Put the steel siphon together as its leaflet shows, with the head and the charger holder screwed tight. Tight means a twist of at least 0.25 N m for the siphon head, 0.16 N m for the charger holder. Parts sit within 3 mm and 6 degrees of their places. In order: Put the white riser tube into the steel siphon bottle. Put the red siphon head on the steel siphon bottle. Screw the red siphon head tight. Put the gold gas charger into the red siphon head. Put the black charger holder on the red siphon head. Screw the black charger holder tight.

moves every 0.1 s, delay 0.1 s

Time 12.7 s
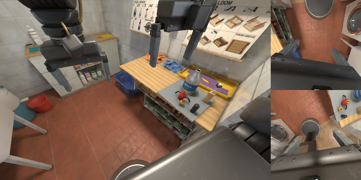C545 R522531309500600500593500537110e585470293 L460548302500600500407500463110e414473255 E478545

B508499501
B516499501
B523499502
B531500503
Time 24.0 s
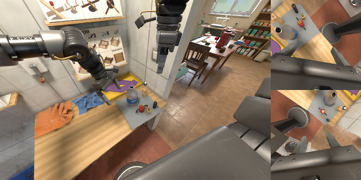C545 R519547328500600500509500600058e581475305 L469594330538592489473500404110e402516289 E478545

R497515517500478500495e494505509 L504536517498483486500
R497515516500478500500e495506510 L504535516499483485500
R497515516500478500497e494505510 L504534515500484485500
R497515516500479500500 L504532514501484485500
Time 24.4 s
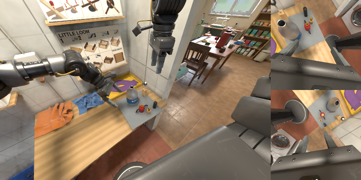C545 R518553335500600499476501597050e577477309 L471609338558581499498500400110e390540290 E478545

R497515516501478500500 L505531513501484485500
R497515516501478500500e496512517 L506529513502485485500
R498514517501478500500e497513518 L506528512503485485500
R498514518500479500500e496511515 L505526512504485485500
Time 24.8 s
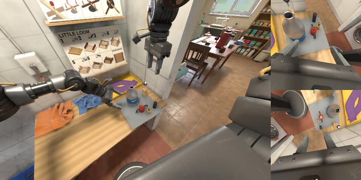C545 R517559341500600500449500586050e575481315 L473621343572569514518500402110e383559287 E478545

R498514518500478500500e494507510 L504525512504485485500
R497515517500478500500e493507509 L504522512505486486500
R497514515500478500500e493506508 L503520511505486487500
R498515516500478500500 L504518510506487487500
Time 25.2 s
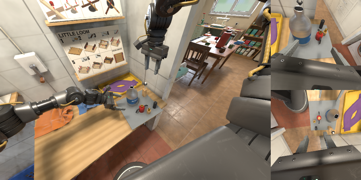C545 R516565348500600499426500567050e572484319 L475630347579553531537500407110e379577280 E478545

R498514516500478500500e495511513 L504517509506487488500
R498514515500478500500e497513514 L503516508506487489500
R498513514500478500500 L502515508506487490500
R499513513501478500500 L502514508506488491500
